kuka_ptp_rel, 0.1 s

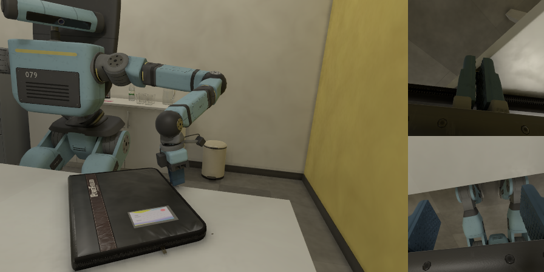R joints 94 10 -76 83 -88 105 -106, 589 31 287, 0 0 -100, 0 -100 0, 94. L joints 39 86 -55 101 76 -83 -39, 449 650 19, -10 16 -98, 82 57 1, 6. Torso joints 155. Camera 1188 813 337, -97 -12 -23, -14 99 7

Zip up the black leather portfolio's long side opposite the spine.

L: PTP_REL {A1 -0.46, A2 0.84, A3 -0.25, A4 1.79, A5 -0.09, A6 0.04, A7 1.26}
L: GRIP(0.0)
